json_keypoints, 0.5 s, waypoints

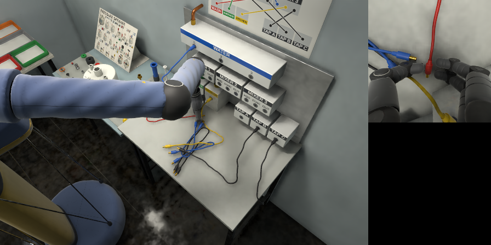R 847 -282 811, 7 -5 -100, 57 82 0, 21, tips 0 -23 158, 15 21 160, -15 21 160. Base. Camera 254 -969 1961, 35 49 -80, 76 -64 -6
{"arm": {"points": [838.0, -276.3, 931.0, 835.1, -299.4, 811.4, 858.6, -265.3, 811.5], "thumb": [0.0, -22.8, 158.4], "index": [15.2, 21.2, 159.8], "middle": [-15.2, 21.1, 160.1]}, "base": [0.0, 0.0, 0.000]}

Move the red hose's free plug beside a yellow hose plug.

{"arm": {"points": [836.9, -276.6, 919.3, 834.0, -299.6, 799.7, 857.6, -265.5, 799.8], "thumb": [0.0, -23.4, 157.6], "index": [15.2, 21.5, 159.9], "middle": [-15.2, 21.4, 160.3]}}
